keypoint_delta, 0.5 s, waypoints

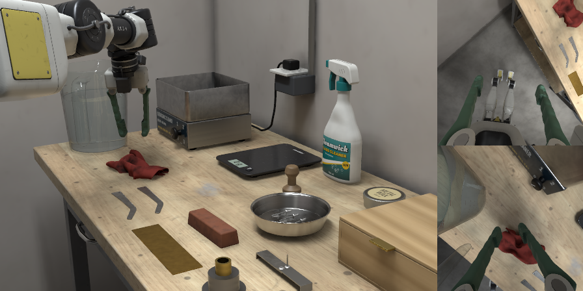R -226 410 1515, 4 99 13, 99 -3 -11, 40. L -543 185 1217, 0 100 0, 95 0 -31, 124. Camera 1392, -1 29 96, 100 3 0

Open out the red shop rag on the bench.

R498505513495500488494503485 L500500500
